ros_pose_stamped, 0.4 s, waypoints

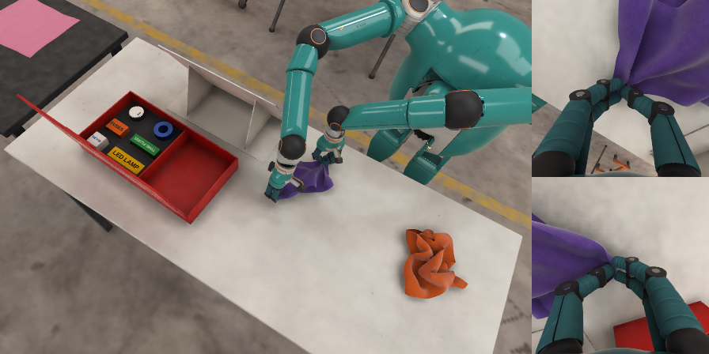R 622 -189 21, 22 3 -97, 96 15 23, 0, tips 0 -16 143, 12 -3 144, -12 -3 144. L 397 -166 18, -2 1 -100, 82 -57 -2, 0, tips 0 8 146, 12 -4 147, -12 -5 147. Base. Camera 1015 85 1041, -37 -29 -88, -70 71 6
right_pose: {position: {x: 0.6215, y: -0.1887, z: 0.0207}, orientation: {x: 0.646, y: 0.755, z: 0.085, w: 0.076}}
right_gripper: {position: 0.0000}
right_thumb: {thumb_x: 0.0000, thumb_y: -0.0162, thumb_z: 0.1433}
right_index: {index_x: 0.0115, index_y: -0.0033, index_z: 0.1441}
right_middle: {middle_x: -0.0115, middle_y: -0.0034, middle_z: 0.1445}
left_pose: {position: {x: 0.3968, y: -0.1657, z: 0.0179}, orientation: {x: -0.885, y: -0.465, z: 0.008, w: 0.007}}
left_gripper: {position: 0.0000}
left_thumb: {thumb_x: 0.0000, thumb_y: 0.0081, thumb_z: 0.1464}
left_index: {index_x: 0.0115, index_y: -0.0045, index_z: 0.1470}
left_middle: {middle_x: -0.0115, middle_y: -0.0054, middle_z: 0.1468}
base: {forward: 0.0000, left: 0.0000, turn_left: 0.000}

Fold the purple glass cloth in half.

right_pose: {position: {x: 0.6216, y: -0.1887, z: 0.0263}, orientation: {x: 0.646, y: 0.754, z: 0.085, w: 0.076}}
right_thumb: {thumb_x: 0.0000, thumb_y: 0.0076, thumb_z: 0.1313}
right_index: {index_x: 0.0115, index_y: -0.0201, index_z: 0.1338}
right_middle: {middle_x: -0.0115, middle_y: -0.0209, middle_z: 0.1341}
left_pose: {position: {x: 0.3952, y: -0.1642, z: 0.0264}, orientation: {x: -0.886, y: -0.464, z: 0.010, w: 0.011}}
left_thumb: {thumb_x: 0.0000, thumb_y: -0.0224, thumb_z: 0.1265}
left_index: {index_x: 0.0115, index_y: 0.0176, index_z: 0.1342}
left_middle: {middle_x: -0.0115, middle_y: 0.0180, middle_z: 0.1339}
base: {forward: 0.0001, left: 0.0001, turn_left: 0.000}
